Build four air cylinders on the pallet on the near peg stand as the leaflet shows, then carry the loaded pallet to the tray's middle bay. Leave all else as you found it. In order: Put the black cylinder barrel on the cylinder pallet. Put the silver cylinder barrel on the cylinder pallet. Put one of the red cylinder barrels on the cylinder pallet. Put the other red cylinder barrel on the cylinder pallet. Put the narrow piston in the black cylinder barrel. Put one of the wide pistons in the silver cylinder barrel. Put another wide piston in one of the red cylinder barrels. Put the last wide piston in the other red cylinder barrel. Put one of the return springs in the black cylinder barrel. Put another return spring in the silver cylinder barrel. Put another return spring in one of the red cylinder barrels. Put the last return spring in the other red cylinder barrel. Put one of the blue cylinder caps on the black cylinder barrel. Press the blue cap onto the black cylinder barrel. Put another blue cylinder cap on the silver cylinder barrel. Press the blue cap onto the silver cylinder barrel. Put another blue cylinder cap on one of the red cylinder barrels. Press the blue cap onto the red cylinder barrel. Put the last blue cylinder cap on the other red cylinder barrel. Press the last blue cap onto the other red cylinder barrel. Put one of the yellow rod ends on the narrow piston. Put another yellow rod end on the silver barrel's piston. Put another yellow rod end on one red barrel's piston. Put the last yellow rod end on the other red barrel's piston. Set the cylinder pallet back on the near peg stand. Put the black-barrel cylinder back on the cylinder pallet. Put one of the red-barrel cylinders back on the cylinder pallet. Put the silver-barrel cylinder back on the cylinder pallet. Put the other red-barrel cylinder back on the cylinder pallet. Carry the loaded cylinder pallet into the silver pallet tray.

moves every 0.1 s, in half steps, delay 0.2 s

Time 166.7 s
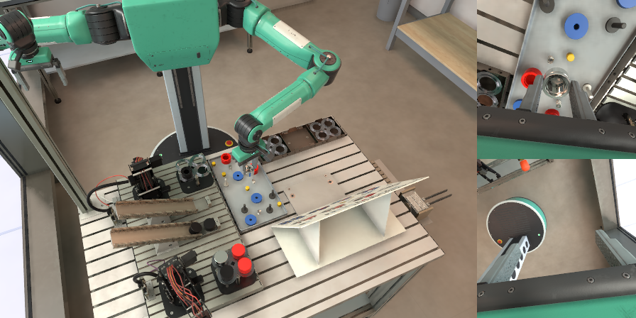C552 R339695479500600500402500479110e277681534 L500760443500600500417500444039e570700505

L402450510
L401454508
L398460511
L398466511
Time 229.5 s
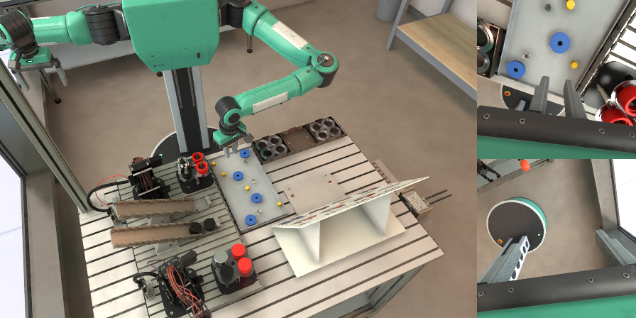C552 R339695479500600500402500479110e277681533 L493762460500600500418500442024e574702510

L535554519500502500500
L518538510
L507518504
hold
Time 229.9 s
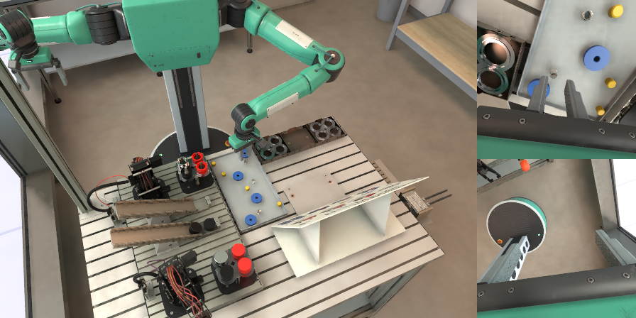C552 R339695479500600500402500479110e277681533 L503775465500600500417500443025e579706518

hold
L500506503
L498514504
L500516503
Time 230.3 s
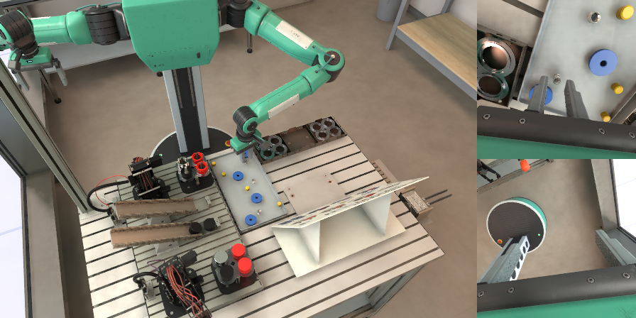C552 R339695479500600500402500479110e277681533 L503777466500600500418500443025e579706518

L500512503
L501508501
hold
hold
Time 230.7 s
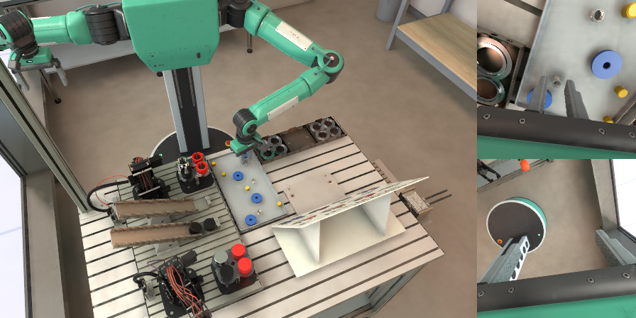C552 R339695479500600500402500479110e277681533 L503780466500600500418500443025e578708518

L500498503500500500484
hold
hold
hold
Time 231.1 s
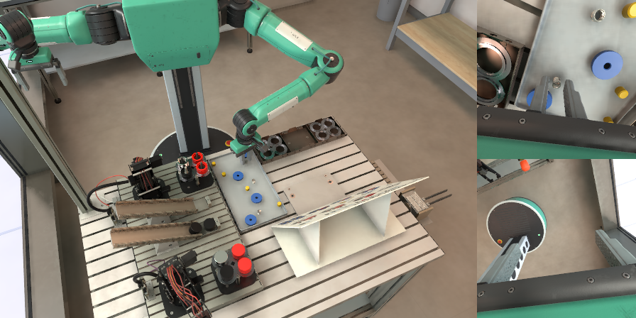C552 R339695479500600500402500479110e277681533 L503780466500600500418500443012e578708518

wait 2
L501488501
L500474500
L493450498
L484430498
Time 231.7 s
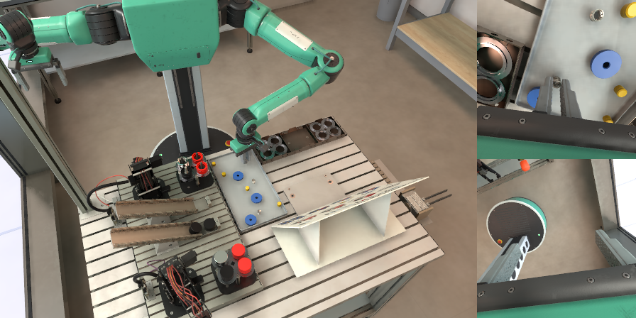C552 R339695479500600500402500479110e277681533 L503778466500600500418500443012e579707518

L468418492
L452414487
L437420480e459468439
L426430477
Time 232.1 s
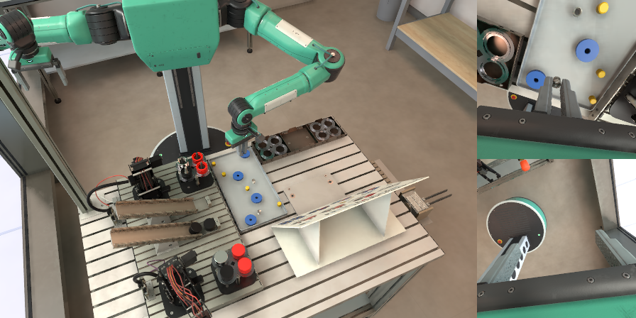C552 R339695479500600500402500479110e277681533 L496761464500600500418500443013e576701512

L419440475
L413450475
L409460473
L406468470
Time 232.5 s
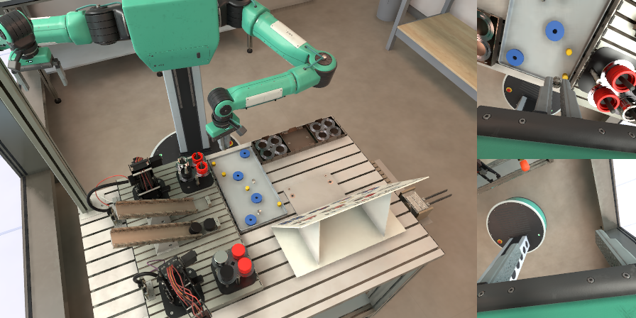C552 R339695479500600500402500479110e277681533 L479748458500600500418500443012e563696497

L405476472
L405484472
L412492473
L426502479
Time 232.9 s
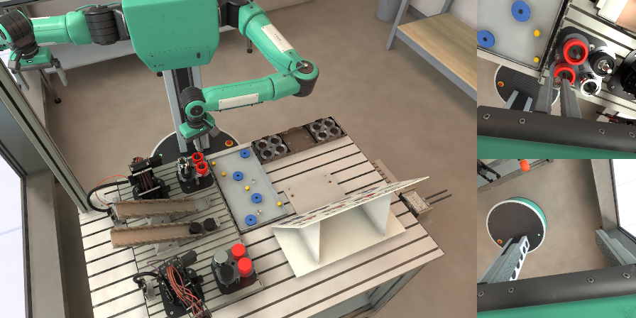C552 R339695479500600500402500479110e277681533 L458743451501600500418501443012e545694484

L451508486
L475512494
L492508500
hold
